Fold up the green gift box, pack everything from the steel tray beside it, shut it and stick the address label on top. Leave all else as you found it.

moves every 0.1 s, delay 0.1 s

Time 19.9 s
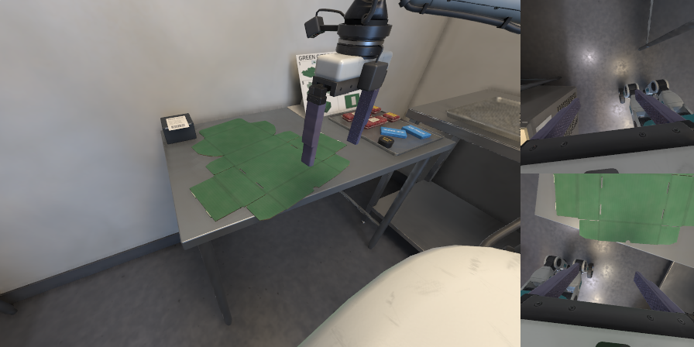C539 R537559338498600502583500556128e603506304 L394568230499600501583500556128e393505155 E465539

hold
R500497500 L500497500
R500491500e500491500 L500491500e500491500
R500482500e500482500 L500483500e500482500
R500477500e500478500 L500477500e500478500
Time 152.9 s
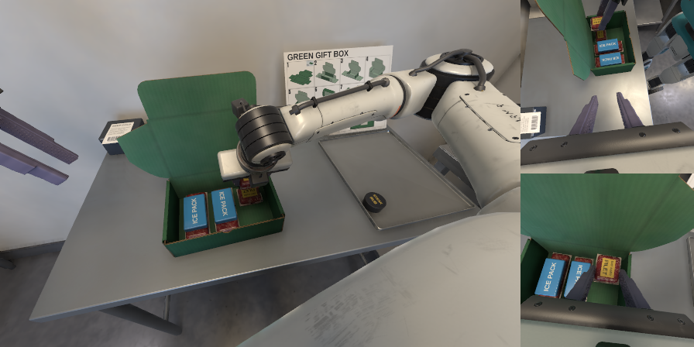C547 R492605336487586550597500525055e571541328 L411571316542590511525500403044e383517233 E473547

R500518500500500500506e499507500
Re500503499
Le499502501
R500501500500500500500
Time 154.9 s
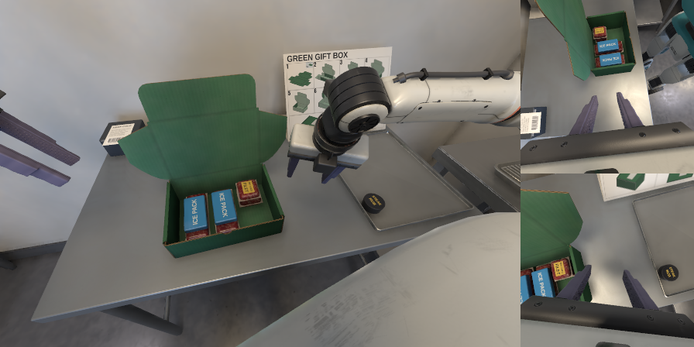C547 R533596333499592538597509479073e605537312 L411573316542590511525500403044e382517233 E473547

R558504498491523503500
R551508498491525504500e528506460
R542512499491525504500e519506469
R538514499490526504500e513504475
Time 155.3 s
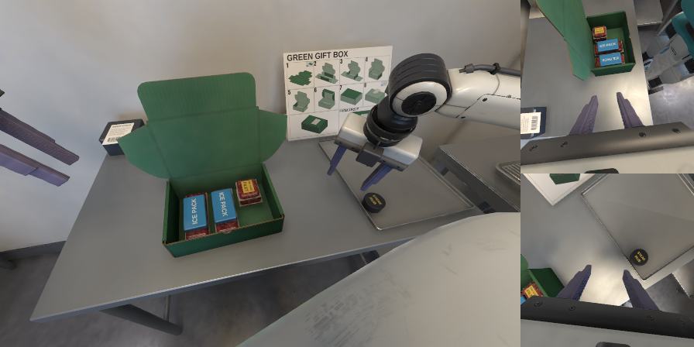C547 R558598332505597523580510441073e624538288 L411572316542590511525500403044e382517233 E473547

R537514499490526504500e511501477
R536514498491525504500e510501477
R534513497491524504500e509501479
R528510497493520503500e507501484
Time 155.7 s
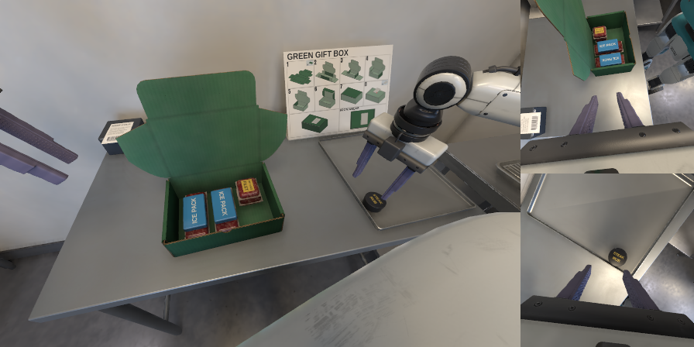C547 R574603331503600506551504414073e629538278 L411571316542590511525500403044e383516233 E473547

R521508498495515502500e505501489
R511504499497508501500e502500495
R503501500e500500499
Re500500500
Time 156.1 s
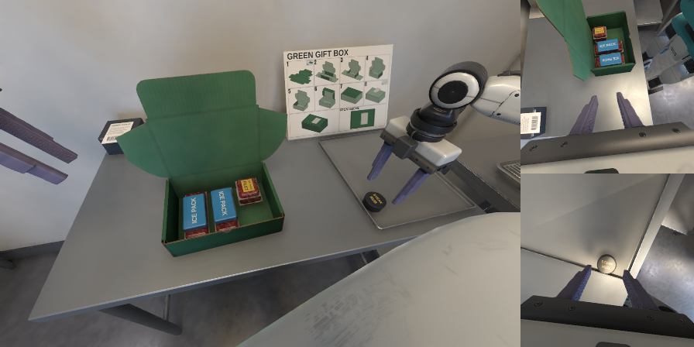C547 R580606330501600501538500407073e630538275 L411571316542590511525500403044e383516233 E473547

hold
R500501500
R500509500
R500518501
R500525501
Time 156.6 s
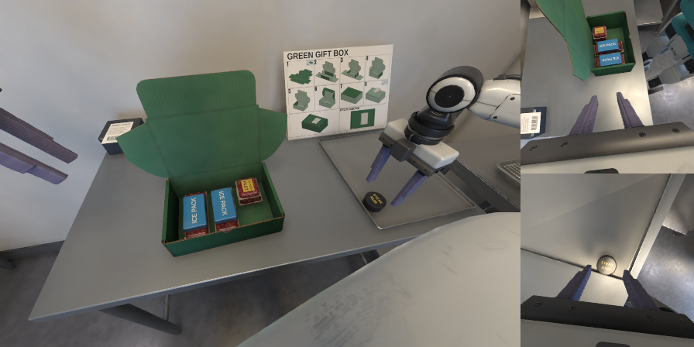C547 R580610330502600501538500408073e629538275 L411571316542590511525500403044e383516233 E473547

R500527502
R500523501
R500518500501500499477
R500511500
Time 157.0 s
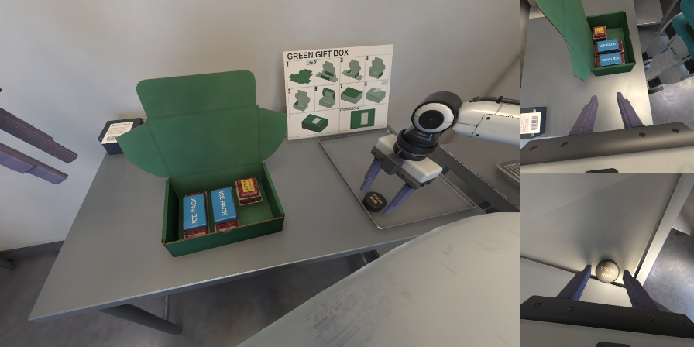C547 R580620331502600501538500407073e629538277 L411571316542590511525500403044e383516233 E473547

R499505500
hold
hold
hold
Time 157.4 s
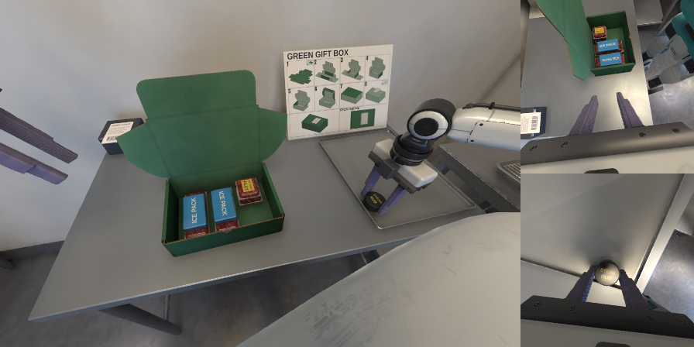C547 R580621331503600501538500408054e629538277 L411571316542590511525500403044e383516233 E473547

hold
R500500500500500500494
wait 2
R500484500
R499469500500498500500
R489464498500490500500
R479468496499481500500
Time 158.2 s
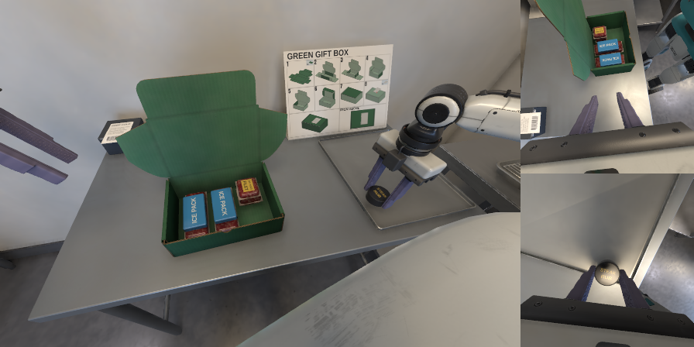C547 R578610331502600502544501410054e629537276 L411571316542590511525500403044e382516233 E473547

R472476496499476500500
R469484497499474500500
R469488496500472500500
R470488496500472500500
